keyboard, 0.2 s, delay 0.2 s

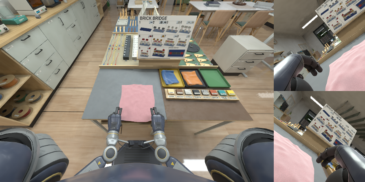R 107 602 228, 0 73 68, 0 -68 73, 65, tips 15 7 124, 24 87 125, 6 86 125, -10 41 66, -22 39 59. L -114 601 230, 0 73 68, 0 68 -73, 64, tips 15 -7 124, 24 -86 125, 6 -87 125, -10 -40 66, -21 -39 60. Base. Head 0 54. Camera 643, 0 81 58, 100 0 0

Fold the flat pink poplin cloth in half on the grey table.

R> s1 x17 thumb 0 3 0 index 0 -4 0 middle 0 -4 0 L> s1 x17 thumb 0 -3 0 index 0 4 0 middle 0 4 0
